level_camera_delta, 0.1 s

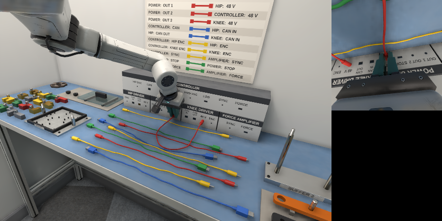R 53 364 725, 22 87 44, -89 0 45, 12. Base. Camera 407, 2 44 90, 100 -4 0

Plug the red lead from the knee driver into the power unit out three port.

R505500509502500499488
